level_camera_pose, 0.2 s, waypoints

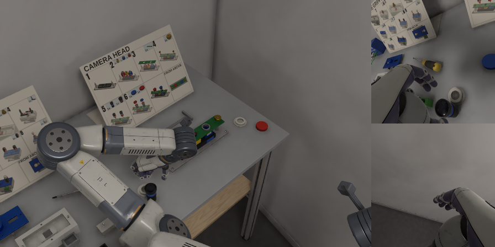R 438 823 397, 0 100 0, 95 0 30, 96, tips 15 -12 123, 21 106 124, 4 106 125, -13 107 122, -28 104 102. L -100 975 728, 0 100 0, 97 0 -26, 59, tips 15 -10 124, 24 -84 126, 6 -84 126, -10 -40 66, -21 -39 59. Base. Camera 1097, 0 72 70, 100 0 0
R609706349500600500595500530096t500500500i500500500m500500500r500500500l500500500 L475744432500600500597500474059t500500500i500500500m500500500r500500500l500500500 B500500500

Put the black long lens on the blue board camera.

L474744429500600500600500491059i500500499m500499500r500500499
